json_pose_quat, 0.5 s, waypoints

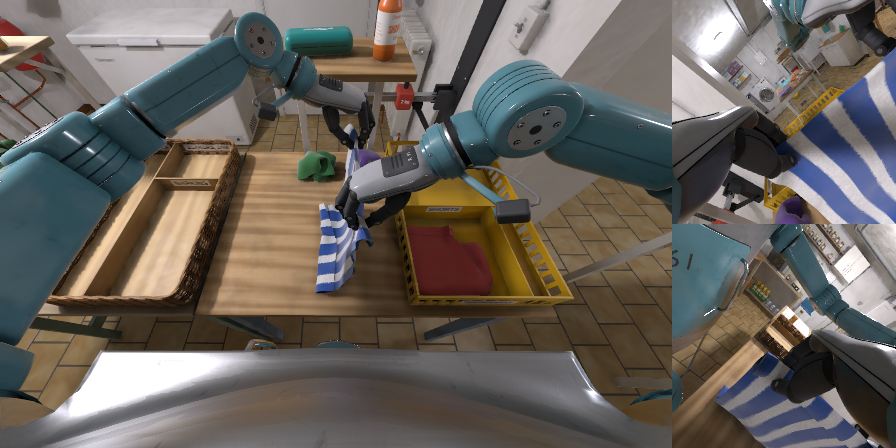R 322 -41 283, 1 16 -99, 0 99 16, 2, tips 15 39 123, 21 56 124, 4 57 124. L 518 -39 283, 0 -30 -95, 0 95 -30, 2, tips 16 -39 123, 22 -56 125, 4 -56 125. Base. Head 0 57. Camera 127 0 581, 54 0 -84, 0 -100 0
{"right": {"position": [0.322, -0.041, 0.283], "rotation": [0.004, 0.002, 0.997, 0.081], "gripper": 0.002, "thumb": [0.015, 0.039, 0.123], "index": [0.021, 0.056, 0.124], "middle": [0.004, 0.057, 0.124]}, "left": {"position": [0.518, -0.039, 0.283], "rotation": [0.001, 0.001, 0.989, -0.150], "gripper": 0.002, "thumb": [0.016, -0.039, 0.123], "index": [0.022, -0.056, 0.125], "middle": [0.004, -0.056, 0.125]}, "base": [0.000, 0.000, 0.000], "head": [0.001, 1.000]}

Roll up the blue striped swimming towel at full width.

{"right": {"position": [0.321, -0.101, 0.387], "rotation": [0.001, -0.001, 0.995, 0.102], "gripper": 0.000, "thumb": [0.017, 0.051, 0.119], "index": [0.020, 0.048, 0.122], "middle": [0.004, 0.054, 0.123]}, "left": {"position": [0.518, -0.098, 0.388], "rotation": [-0.001, 0.001, 0.982, -0.188], "gripper": 0.000, "thumb": [0.017, -0.051, 0.119], "index": [0.021, -0.045, 0.121], "middle": [0.004, -0.053, 0.123]}}
